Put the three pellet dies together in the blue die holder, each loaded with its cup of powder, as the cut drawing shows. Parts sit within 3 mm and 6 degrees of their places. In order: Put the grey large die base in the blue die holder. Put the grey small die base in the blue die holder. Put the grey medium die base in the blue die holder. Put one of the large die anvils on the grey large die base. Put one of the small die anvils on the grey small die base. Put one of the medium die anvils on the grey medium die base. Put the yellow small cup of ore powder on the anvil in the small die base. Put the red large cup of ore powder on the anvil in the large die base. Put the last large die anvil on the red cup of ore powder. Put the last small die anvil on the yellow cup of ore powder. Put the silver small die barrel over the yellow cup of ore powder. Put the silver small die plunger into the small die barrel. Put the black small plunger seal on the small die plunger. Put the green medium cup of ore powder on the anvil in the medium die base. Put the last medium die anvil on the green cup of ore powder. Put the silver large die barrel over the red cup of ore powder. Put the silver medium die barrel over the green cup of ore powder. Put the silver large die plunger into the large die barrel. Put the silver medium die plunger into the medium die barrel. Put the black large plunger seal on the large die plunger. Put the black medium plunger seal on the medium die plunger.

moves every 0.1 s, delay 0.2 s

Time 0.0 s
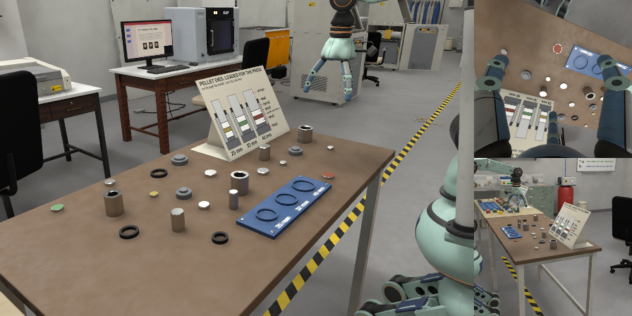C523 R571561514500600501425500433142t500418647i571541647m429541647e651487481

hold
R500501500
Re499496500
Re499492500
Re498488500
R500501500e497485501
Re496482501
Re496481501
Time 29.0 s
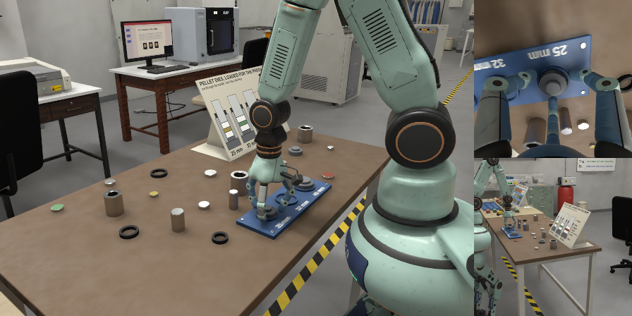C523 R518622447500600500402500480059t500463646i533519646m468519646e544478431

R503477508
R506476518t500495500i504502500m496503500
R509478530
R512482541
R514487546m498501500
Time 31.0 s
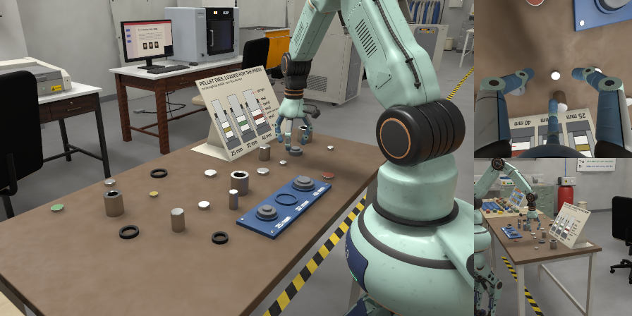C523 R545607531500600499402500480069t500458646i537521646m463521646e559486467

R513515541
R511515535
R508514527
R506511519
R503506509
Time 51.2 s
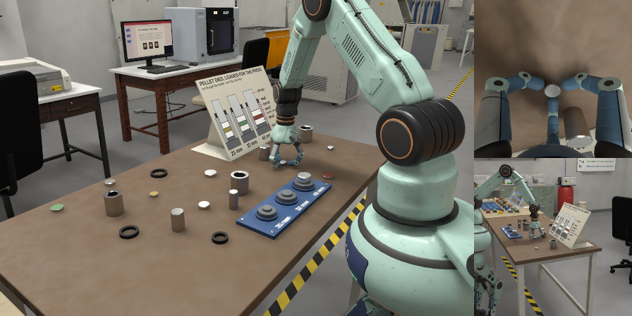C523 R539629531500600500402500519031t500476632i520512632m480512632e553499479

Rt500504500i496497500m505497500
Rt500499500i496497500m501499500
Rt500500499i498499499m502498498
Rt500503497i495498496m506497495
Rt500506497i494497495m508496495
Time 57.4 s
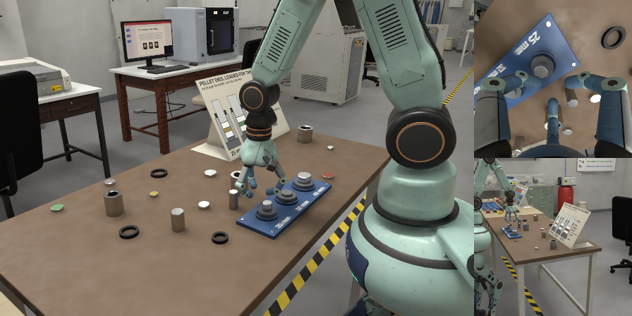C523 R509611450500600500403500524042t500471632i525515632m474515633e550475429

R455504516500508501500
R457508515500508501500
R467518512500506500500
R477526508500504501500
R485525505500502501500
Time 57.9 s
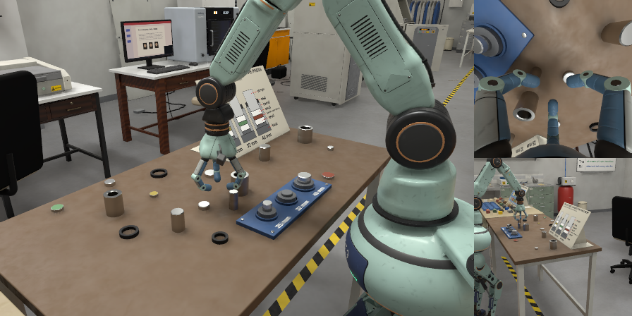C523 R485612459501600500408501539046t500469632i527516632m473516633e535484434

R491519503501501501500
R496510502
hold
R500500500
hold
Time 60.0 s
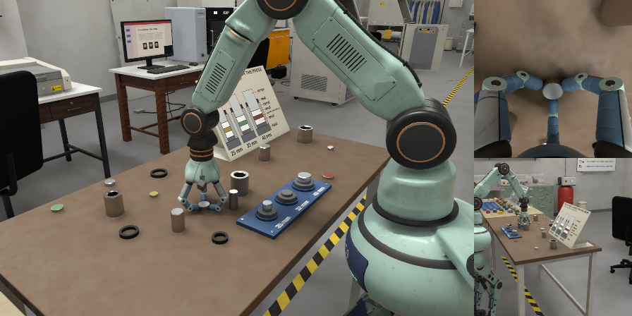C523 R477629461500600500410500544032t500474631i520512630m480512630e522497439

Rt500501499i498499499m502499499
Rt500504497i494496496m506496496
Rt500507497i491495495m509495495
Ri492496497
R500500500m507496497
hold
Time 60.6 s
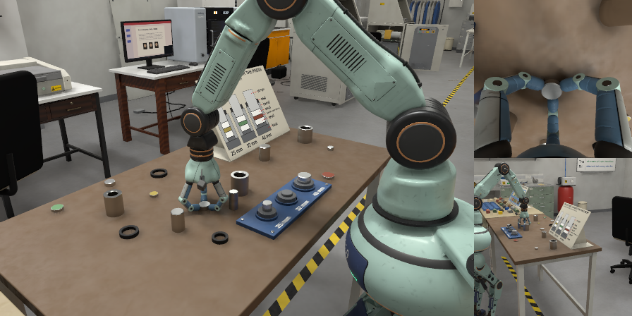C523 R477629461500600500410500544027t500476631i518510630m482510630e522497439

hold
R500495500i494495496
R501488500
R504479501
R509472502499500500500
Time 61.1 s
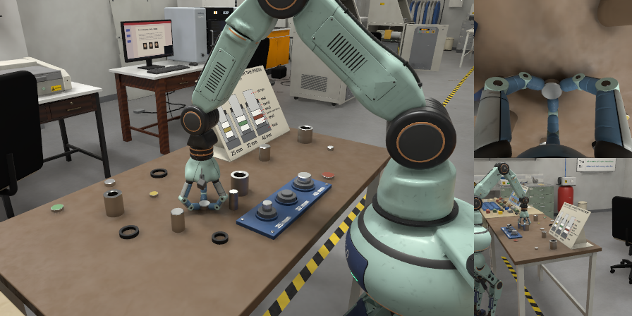C523 R477628461500600500410500544027t500477632i517510631m482510631e523496439

R516466503
R525464504
R538474507
R549487509
R553496510
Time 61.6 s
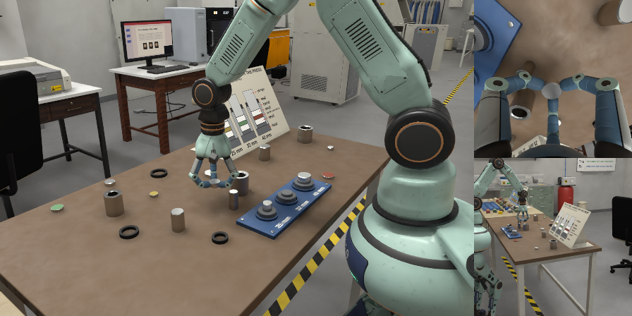C523 R486612463499600500410500544027t500477632i518510631m482510631e535485436

R553499509
R553503509
R552506509
R547510509
R541512507
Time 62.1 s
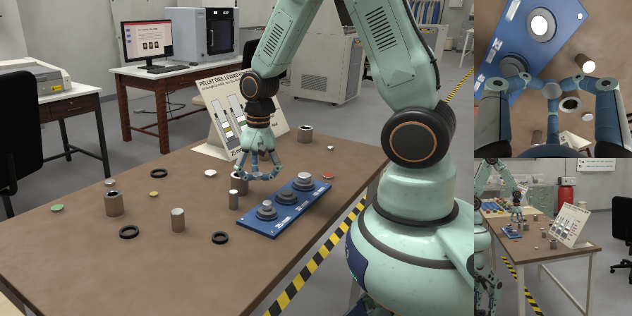C523 R515611468499600499410500544027t500477632i518510631m482510631e550476436

R530512505
R521510504
R511506503
R504502501
hold
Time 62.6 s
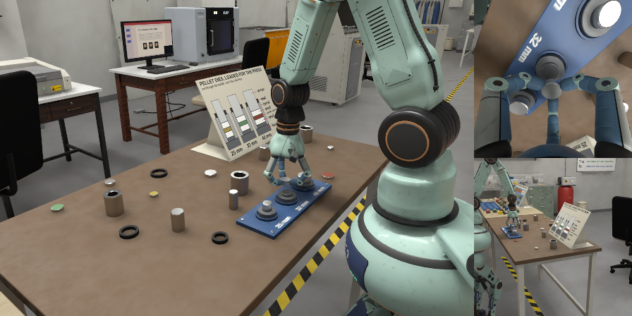C523 R532616471500600499410500544027t500477632i518510631m482510631e554476440

hold
R500502492
R500505486
R500506489
R500506495
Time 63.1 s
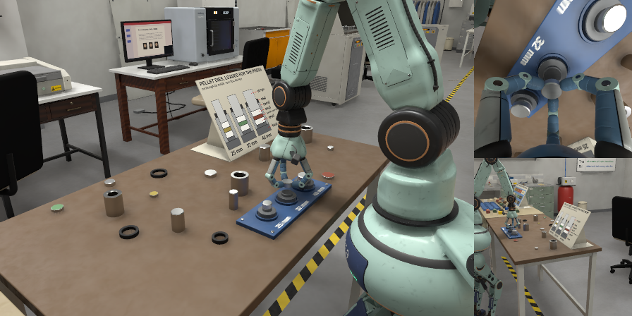C523 R533617469500600499410500544027t500477632i518510631m482510631e553476440

R500505499
R500504500
R500503500
hold
hold
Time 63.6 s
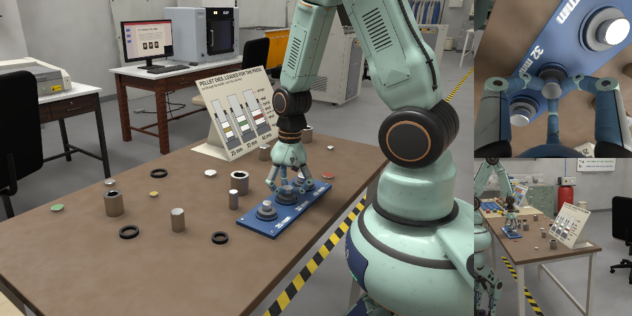C523 R533620467500600499410500544027t500477632i518510631m482510631e551477441

R500501500t500504498i495497497m505496497
Rt500502499i498499499m502499499
Rt500499500i501500500m499501500
Rt500497500i503501500m497502500
Rt500495501i504502500m496502500
Rt500494501i506504501m494503501
Rt500497501
hold
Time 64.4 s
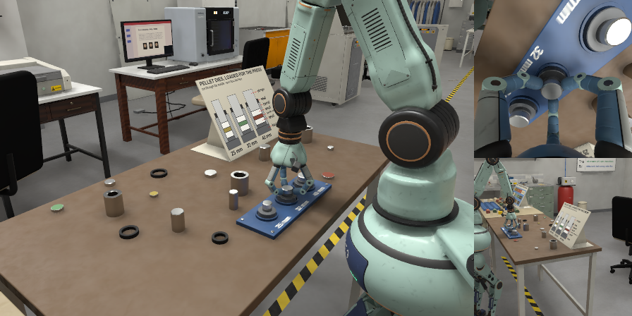C523 R533621467500600499410500544033t500473632i520511631m480512631e551477441

Rt500501500
hold
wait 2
R500492500
R498483500
R490479501
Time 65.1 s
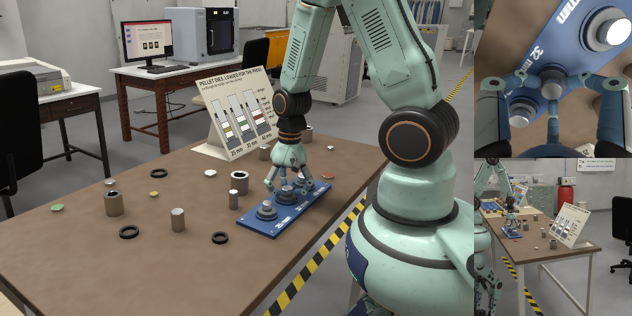C523 R533621467500600499410500544042t500471633i525514632m475514632e551477441

R478479502500499500500t500501500
R465484504t500503499i497498499m503498499
R455491505500500500500t500501500i500500501m500500501
R450497506t500502499i498499499m502499499
R449499506t500500501i500500501m500500501
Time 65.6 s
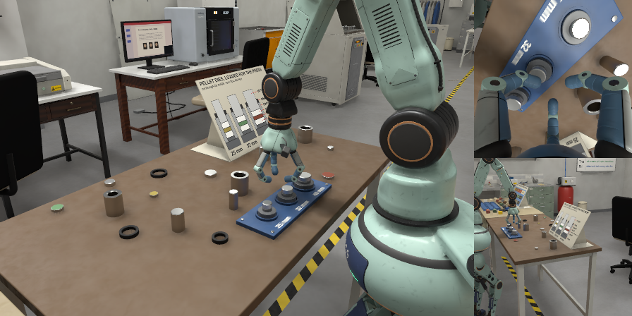C523 R524611468500600500410500543040t500472632i525514632m476514632e555474435

R450500506
R450500506
R450500506
R449500506
R449500506
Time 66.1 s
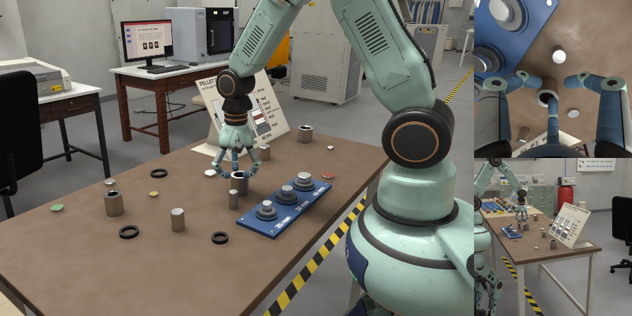C523 R496609471501600500410501544039t500473633i524514633m476514633e542481439

R450502506
R452507506
R453513506
R454518506
R455520505
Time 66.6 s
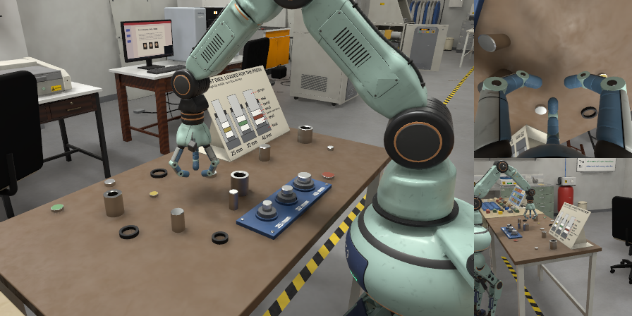C523 R468611475501600500410501544039t500473633i524514633m476514633e527494442

R459519505
R465517504
R472515504
R480512503
R490507501
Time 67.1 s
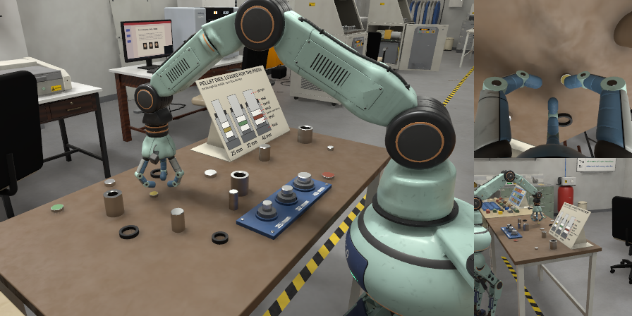C523 R445620478501600500410501544039t500473633i524514633m476514633e512513446

R497502500500499501500
hold
hold
R501505500
R502510500501501500500
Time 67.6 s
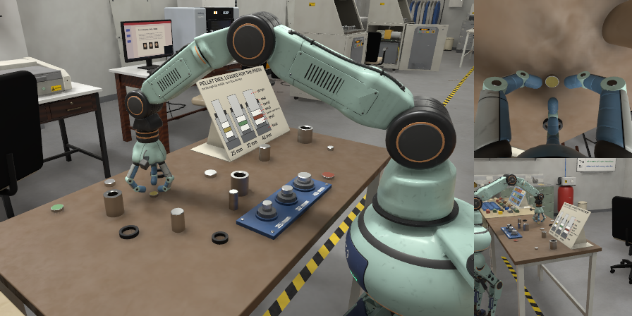C523 R439623478500600500410500543039t500473633i524514633m476514633e509519447

R501512500
R500511500
R499507500
R500504500
R500502500
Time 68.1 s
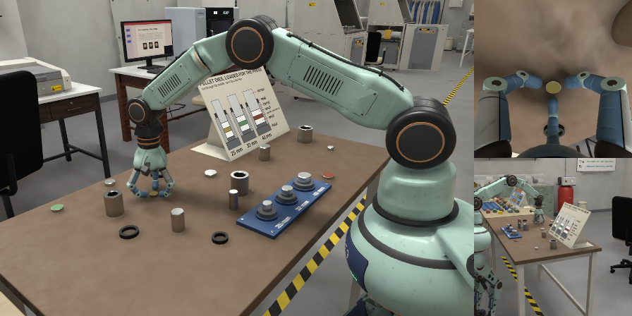C523 R440628478500600501410500544039t500473633i524514633m476514633e508521447

hold
R500501500i499500500
Rt500503498i497498498m503498498
Rt500504498i495497497m505497497
hold
Ri497498499m503498499
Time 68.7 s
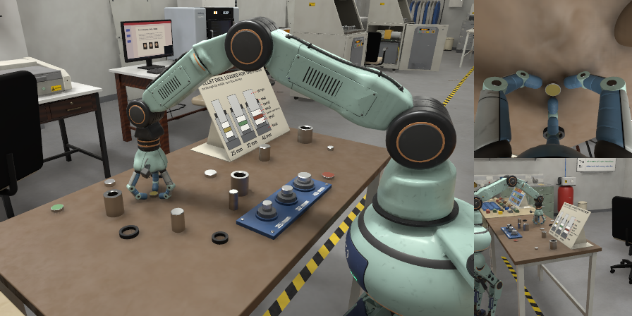C523 R440629478500600501410500544038t500473633i523514633m476514633e507522448

Rt500502501i499499502m502499502
Rt500502502i498499503
Rt500503501i498499502m502499502
Rt500504501i496498501m504498501
Rt500504500i496498500
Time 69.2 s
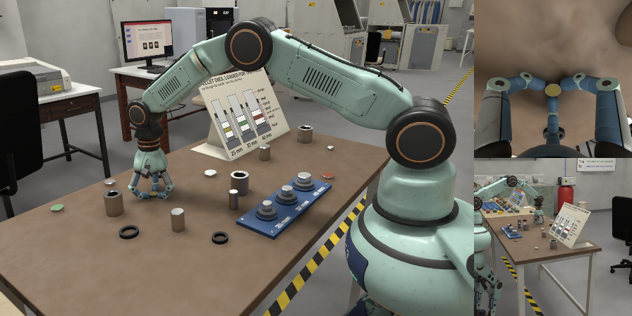C523 R440629478500600501410500544026t500478632i518510632m482510632e507522448

Rt500504500i496498500m504498500
Rt500500499i498499498m502499498
Rt500502497i495497496m505497496
hold
Ri496498498m504498498
R500499500t500502499
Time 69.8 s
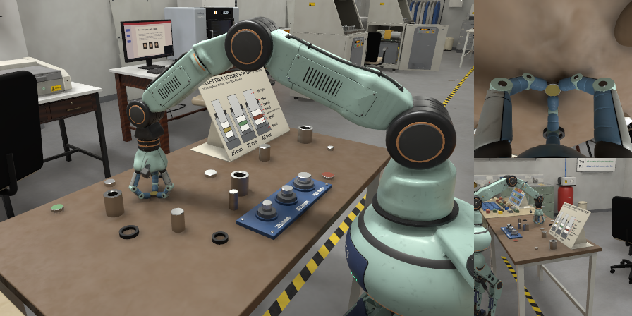C523 R440629478500600501410500544021t500481632i516509632m484509632e507522448

R500495500
R501490500
R508485497
R517481494
R529479491
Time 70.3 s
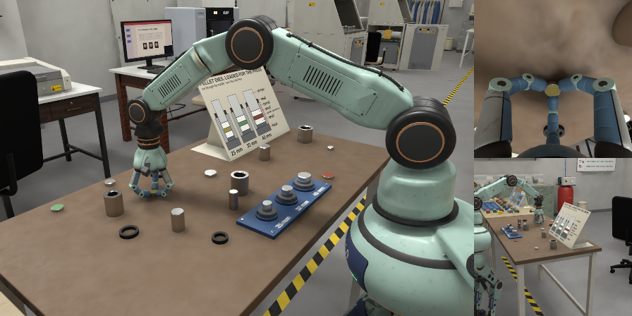C523 R440627478500600501410500544021t500481632i516509632m484509632e508521447

R538479488
R543478486
R545479485
R545481485
R546484485499500499500
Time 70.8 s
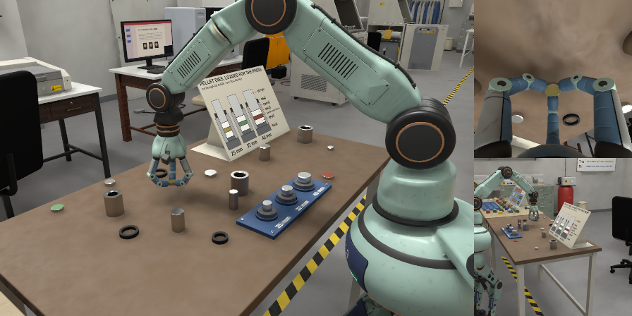C523 R456616473499600501410499543021t500481632i515509632m485509632e519501443

R547491484
R548497484
R549499484
R549500484
R549502483
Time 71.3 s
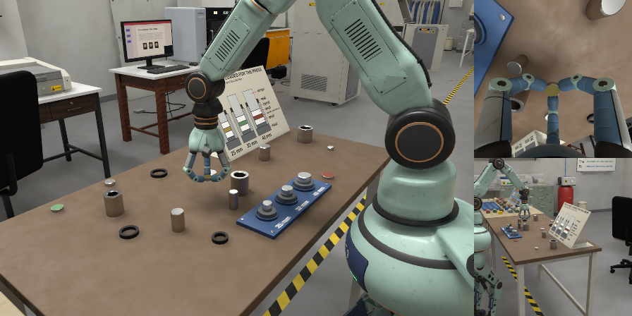C523 R482610464499600500410499543021t500481632i515509632m485509632e536484436

R547504484
R544505486
R538505487
R529506490
R520507493
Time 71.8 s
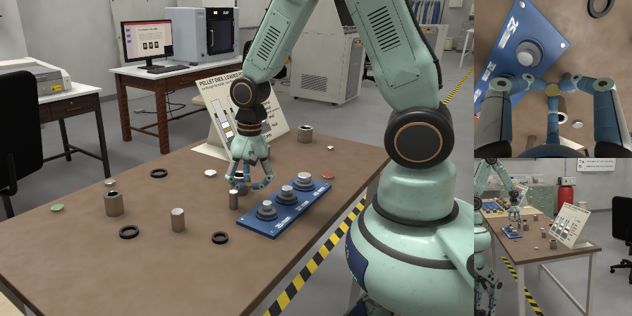C523 R508611455499600500410499543021t500481632i515509632m484509632e549476431

R511505496
Rm504497498
hold
hold
R500502493
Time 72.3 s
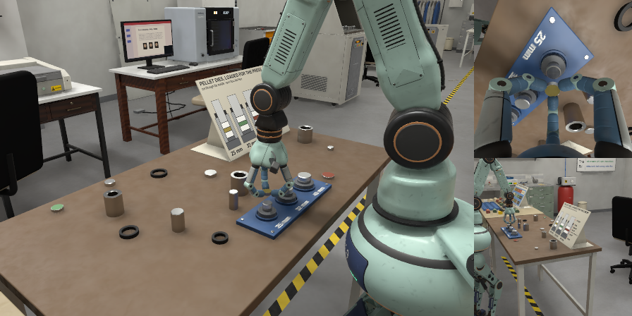C523 R518614452499600500410500543020t500481632i515509632m484509632e552474430

R500504486
R500506488
R499506494
R499505498
R500504500
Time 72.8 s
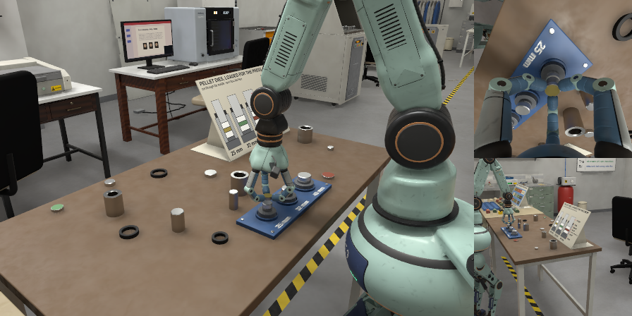C523 R518615448500600500410500543020t500481632i515509632m484508632e550475429

hold
R500501500
R500501500
Rt500501500i497498498m503498498
Ri499499499m501499499
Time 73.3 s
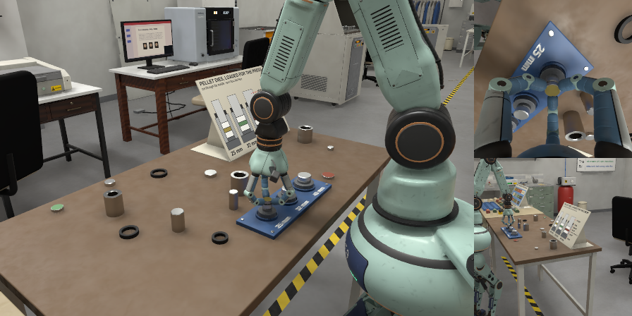C523 R518617447500600500410500543020t500481632i515509632m484508632e549476429

Rt500499500i501501500m499501500
Rt500497500i503502500m497502500
Rt500495500i504503500m496503500
Rt500494500i506504500m494504500
Rt500497500i504503500m496503500
hold
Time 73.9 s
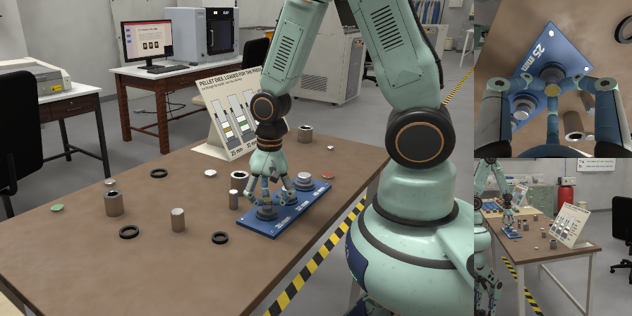C523 R518617447500600500410500543025t500478632i517510632m483510632e549476429

hold
hold
R500492500
R501484502t500494500i505503500m495503500
R506482511500502500500t500493502i507503502m493504502
R512485522500504500500
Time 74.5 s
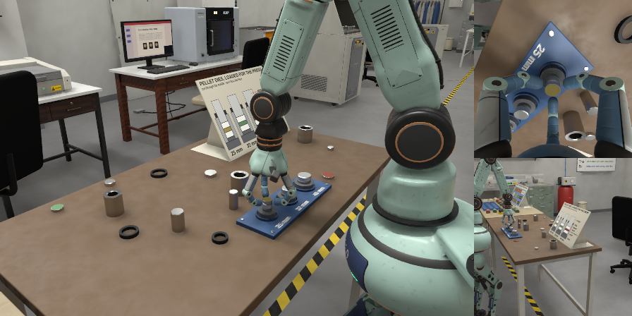C523 R518617447500600500410500543035t500474632i522513632m478513632e550475429

R518491533500505500500
R523497540500506500500t500499500i501501500
R526500543500507499500
R528501542501507499500
R530501540501507499500
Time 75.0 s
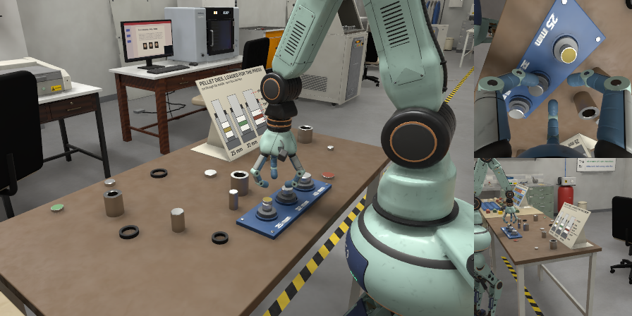C523 R525610461499600499413500550050t500467634i529516634m471517634e558472431

R532501539501507499500
R533503539501507499500
R534504538501507499500
R536505536501507499500
R536506535501507499500
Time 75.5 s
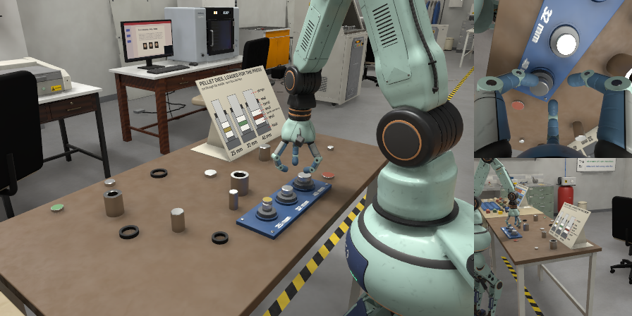C523 R542610483499600499421500561050t500467634i529516634m471517634e560474441

R536512532501507499500
R536518530501506499500
R532521525501505499500
R527522520501505499500
R521520515501504499500
